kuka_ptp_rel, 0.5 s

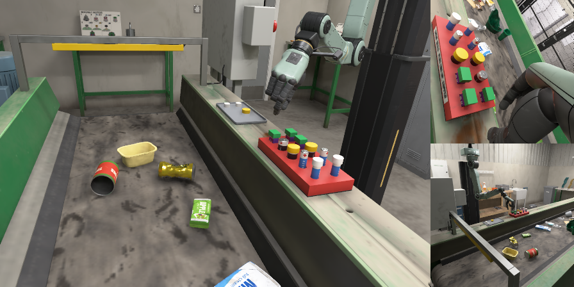R joints -31 4 110 -3 -75 -15, 531 264 313, 15 -15 -98, 75 66 1, 21, tips 20 28 149, 20 85 150, 8 52 90, -14 48 80. Torso joints 827. Base. Camera 997 1055 590, -29 -86 -41, -95 30 5

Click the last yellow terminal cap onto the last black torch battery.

PTP_REL {A1 13.53, A2 -5.94, A3 4.36, A4 9.11, A5 0.94, A6 -13.48}
GRIP(21.1)
